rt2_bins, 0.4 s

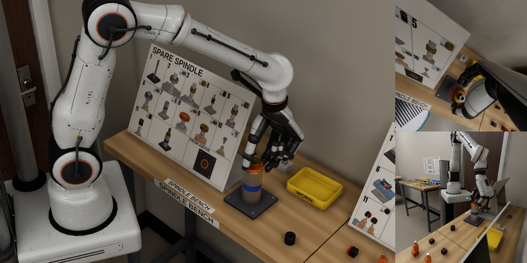R 529 -6 133, -44 -18 -88, 81 35 -48, 65, tips 21 23 176, 34 109 178, 9 109 178, -14 57 94, -30 56 84. Base. Camera 23 -1036 1078, 25 76 -60, 95 -31 1

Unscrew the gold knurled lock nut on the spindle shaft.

0 134 125 128 127 128 130 134 128 128 128 128 128 128 128 128 128 128 128 128 128 128 128 128 128 128
